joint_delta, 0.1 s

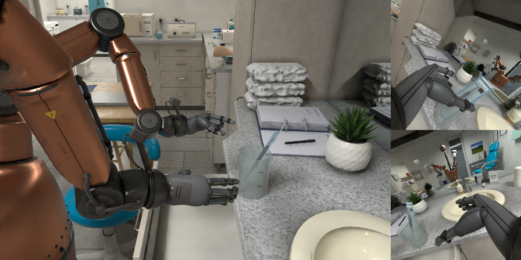R joints -10 41 -7 132 -15 -60 62, 517 -21 449, 43 82 -37, 89 -46 2, 81, tips 13 -10 103, 18 89 104, 3 89 105, -11 90 102. L joints 43 50 29 123 -8 -74 47, 579 263 431, 90 -42 -13, -42 -91 3, 52, tips 13 5 105, 13 -84 105, 5 -37 62, -8 -34 56. Torso joints 200. Camera 483 -527 782, 1 91 -41, 100 -1 0

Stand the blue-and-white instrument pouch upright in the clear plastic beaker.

R500500500500501500500500 L510485500531495485504501t500500500i500500500m500500500r500500500
